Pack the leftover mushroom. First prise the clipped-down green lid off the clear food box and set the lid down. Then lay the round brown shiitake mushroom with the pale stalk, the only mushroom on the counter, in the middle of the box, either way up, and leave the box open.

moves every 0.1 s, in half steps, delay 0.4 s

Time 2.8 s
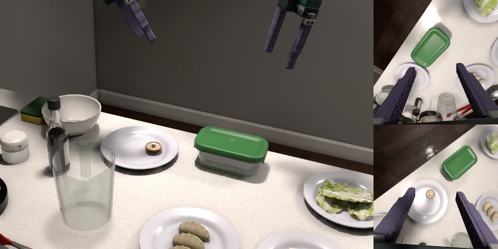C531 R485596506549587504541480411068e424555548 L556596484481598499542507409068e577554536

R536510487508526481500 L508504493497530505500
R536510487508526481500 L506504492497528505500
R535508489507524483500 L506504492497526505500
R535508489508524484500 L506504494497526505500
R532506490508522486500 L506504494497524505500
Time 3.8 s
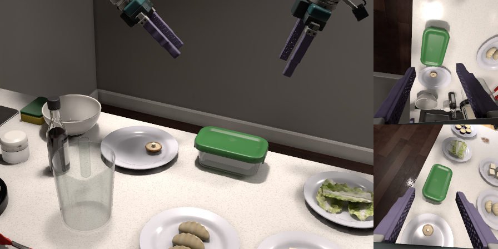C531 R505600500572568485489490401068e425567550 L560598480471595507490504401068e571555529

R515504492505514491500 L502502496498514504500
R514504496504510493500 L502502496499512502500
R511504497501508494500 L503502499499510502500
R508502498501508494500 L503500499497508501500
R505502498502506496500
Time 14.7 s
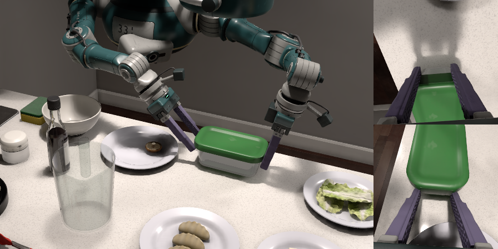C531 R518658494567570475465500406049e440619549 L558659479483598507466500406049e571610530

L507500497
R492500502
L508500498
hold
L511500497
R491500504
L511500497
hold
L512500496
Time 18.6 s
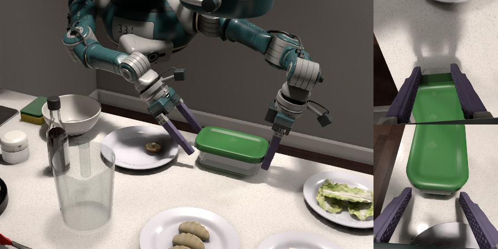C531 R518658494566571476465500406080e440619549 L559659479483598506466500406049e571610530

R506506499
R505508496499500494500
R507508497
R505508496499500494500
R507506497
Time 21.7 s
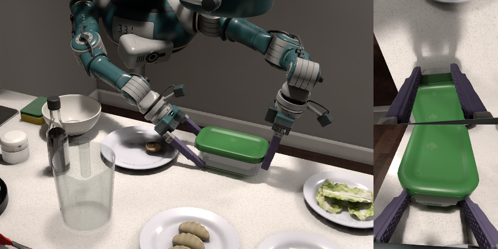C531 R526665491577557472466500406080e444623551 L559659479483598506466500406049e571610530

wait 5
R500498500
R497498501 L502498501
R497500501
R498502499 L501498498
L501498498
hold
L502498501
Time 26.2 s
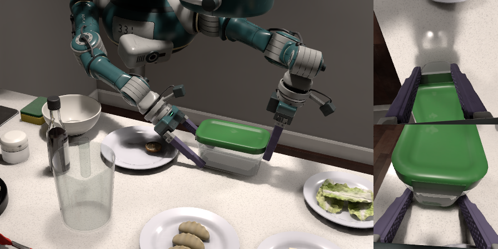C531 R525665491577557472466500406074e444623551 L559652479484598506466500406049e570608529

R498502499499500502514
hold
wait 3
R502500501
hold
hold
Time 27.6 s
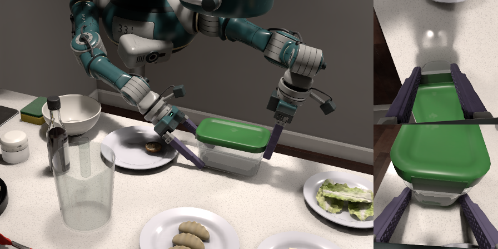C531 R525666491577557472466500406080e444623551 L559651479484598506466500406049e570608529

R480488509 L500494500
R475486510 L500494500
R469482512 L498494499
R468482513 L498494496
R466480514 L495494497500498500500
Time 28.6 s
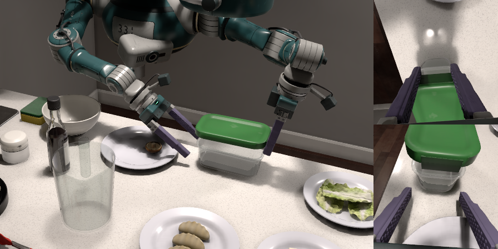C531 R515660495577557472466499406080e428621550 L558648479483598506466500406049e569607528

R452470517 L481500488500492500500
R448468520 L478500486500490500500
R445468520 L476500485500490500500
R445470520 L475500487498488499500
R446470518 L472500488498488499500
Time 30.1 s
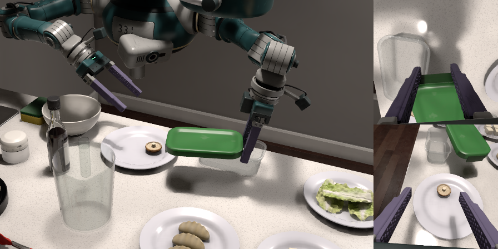C531 R477639509577557472466499406080e391611567 L542648470483599502491500400049e558607520

R473488509 L475504487498490499500
R480492506 L478506486500490500500
R485494505 L480510487500490500500
R492496502 L484514488500492500500
L487518490500492500500
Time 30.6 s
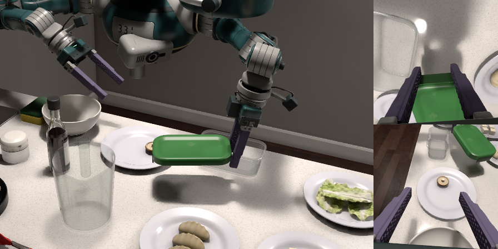C531 R464633514577557472466499406080e385609574 L535648465484599499503500400049e552606517

R498500499 L489522491500494500500
L490524494500496500500
L491526495500496500500
L495528497
L497530498
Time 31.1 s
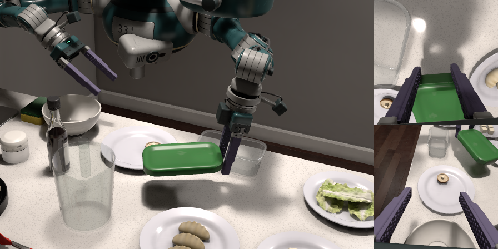C531 R461632515577557472466500406080e384608577 L530651462485599498510500401049e548607516

L498528496
L498524496
L499522497
L502518501
L502516501
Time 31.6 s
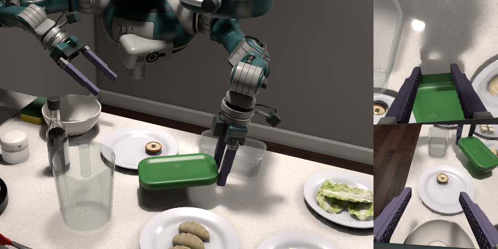C531 R461632515577557472466500406080e384608577 L528658461485599498514500401049e546610515

L500510500
L500508500
hold
hold
L500500500
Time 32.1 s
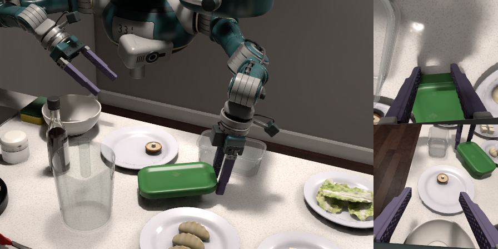C531 R461632515577557472466500406080e384608577 L528663460485599498514500401049e546612516

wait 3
L500502500
L500504500
L502504501
L502504501
L500504500
hold
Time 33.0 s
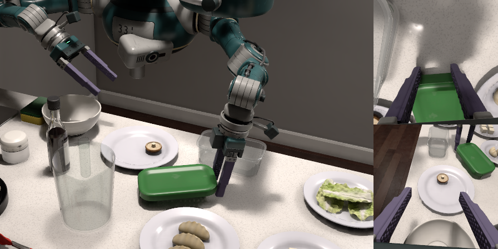C531 R461632515577557472466500406080e384608577 L528665460485599498514500401049e546613516

L500504500
L500506500
hold
L498504499
L500504500
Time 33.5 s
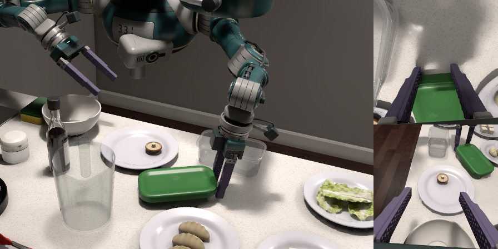C531 R461632515577557472466500406080e384608577 L528666461485599498514500401049e547613516

L500504500
L500506500
hold
L500500500
hold
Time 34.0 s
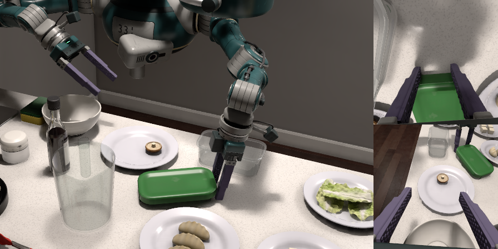C531 R461632515577557472466500406080e384608577 L528667460485599498514500401049e546614516

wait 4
L500500500501500498515
L500500500501500498510
hold
hold
hold
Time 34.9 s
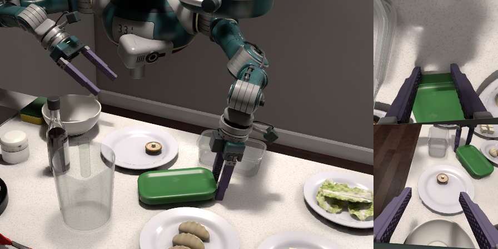C531 R461632515577557472466500406080e384608577 L528667460485599498514500401049e546614516

hold
hold
hold
L503496499
L506492499
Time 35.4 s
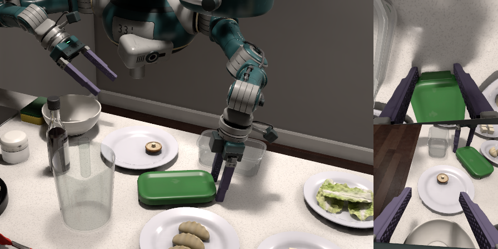C531 R461632515577557472466500406080e384608577 L528667460485599498514500401059e546614516

L507486500
L507482500
L504476500
L502470501
L500466500
L500466500
L500466504
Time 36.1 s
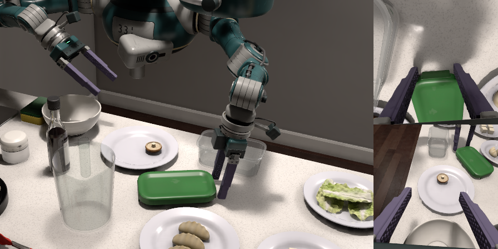C531 R461632515577557472466500406080e384608577 L529664460485599498514500401059e546612516

L499466506
L494466506
L490468508
L485472512499500497500
L481476516
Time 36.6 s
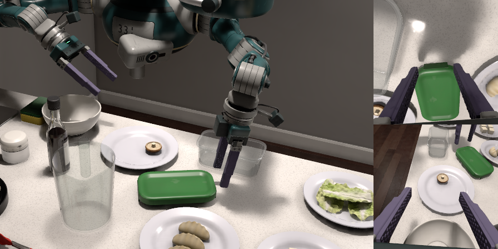C531 R461632515577557472466500406080e384608577 L529656461485599498514500401059e546609515

L480484518501500498500
L478490520501500498500
L475496525e514502504
L472498527501500498500e516498505
L471498532502500497500e516492505
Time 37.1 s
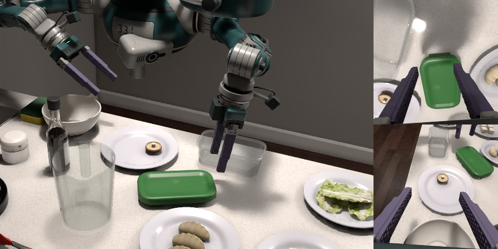C531 R461632515577557472466500406080e384608577 L527648463487599498514499401059e547607516

L468498532502500497500e511494505
L468500532502500497500e506494501
L467502531502500497500e503496502
L466500533e503490499
L463500533502500497500e500488500
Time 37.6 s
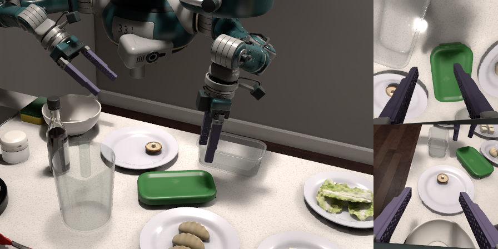C531 R461632515577557472466500406080e384608577 L520647469489599498514500401059e550607517

L465500535500500496500e497490498
L463502533500500496500e493492496
L465504535e493492496
L465502535502500497500e491492495
L466502533e485496493
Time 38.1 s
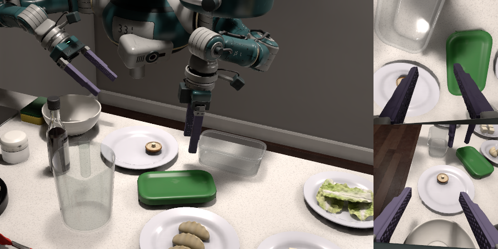C531 R461632515577558472466500406080e384608577 L512647477492600499514500401059e551605517

L467502531502500497500e481500493
L468504529502500497500e481500493
Re500500500 L470508526e484492495
L474512524501500498500e488488497
L479512522501500498500
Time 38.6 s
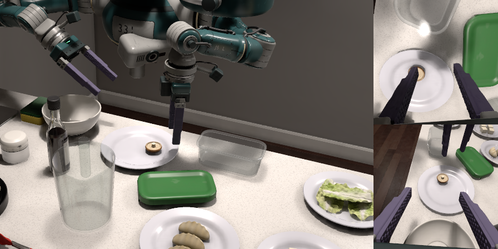C531 R461632515577557472466500406080e384608577 L503647486496600499514500401059e549603516

L480512521
L482514517501500498500
L485518512
L488518509
L491516506
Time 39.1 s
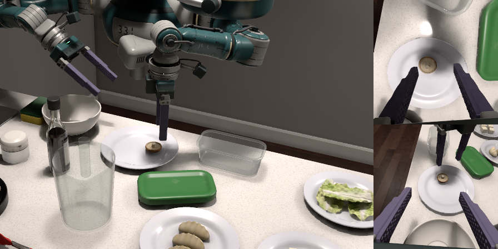C531 R461632515577558472466500406080e384609577 L495650493499600500514500401059e545602515

L495514504
L499512502
L500512500499500497500
L500508500
L500506500500500500500
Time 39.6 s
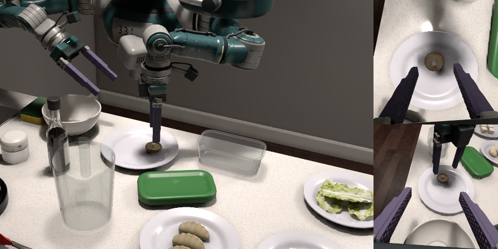C531 R461632515577557472466500406080e384609576 L492653496500600500514500401059e543604514

hold
hold
hold
L500500500500500500494
hold
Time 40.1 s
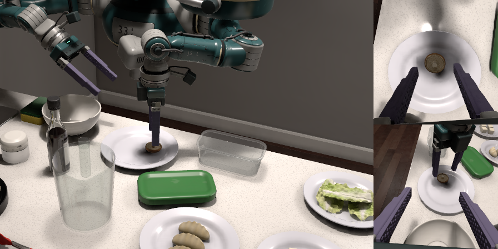C531 R461632515577557472466500406080e384609576 L491656496501600500514500401059e543605514

L500504500
L499508502
L499512502
L501514503
L502514501
L500512500
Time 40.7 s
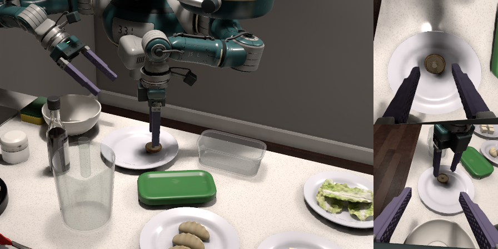C531 R461632515577557472466500406080e384609576 L491657496501600500514500401053e543605514

L497512501
L497512501
L497512501
L500512500
L502514501
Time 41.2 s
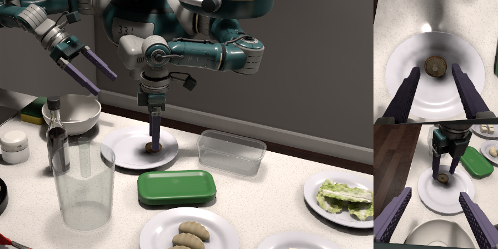C531 R461632515577557472466500406080e384609576 L491660497501600500514500401053e543607514

L502514501
L502512501
L500510500
L500508500
hold
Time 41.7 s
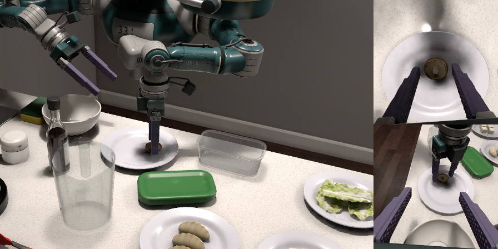C531 R461632515577557472466500406080e384609576 L491664497501600500514500401053e543608514

hold
hold
L500500500500500500497
L500500500500500500496
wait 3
L500500500500500500497
hold
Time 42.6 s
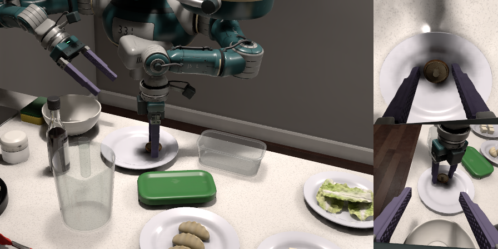C531 R461632515577557472466500406080e384609576 L491665497501600500514500401053e543609515

L500500500500500500497
hold
L500500500500500500497
hold
hold
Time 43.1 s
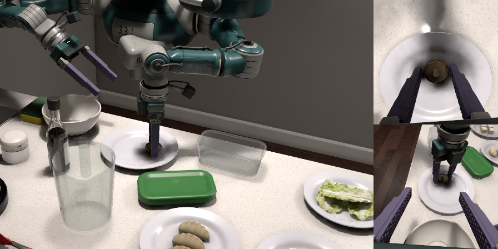C531 R461632515577557472466500406080e384609576 L491665497501600500514500401046e543609515

L500500500500500500497
hold
hold
L500498500
L499494502
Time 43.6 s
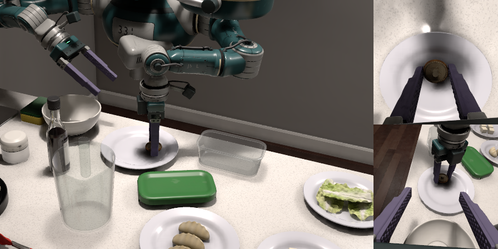C531 R461632515577557472466500406080e384609576 L491665497501600500514500401040e543609515

L499488502
L500484500
L498480499
L498476499
L499472502
L503470502500498500500
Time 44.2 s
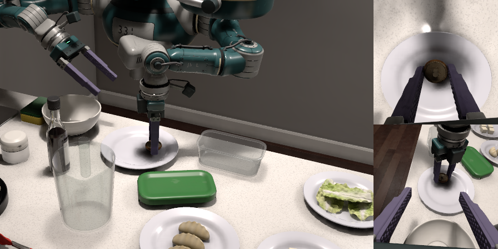C531 R461632515577557472466500406080e384609576 L491664497501600500514500401039e543609514

L507468500500496500500
L511468497500494500500
L515468495500492500500
L518470494500490500500
L519472495501488498500
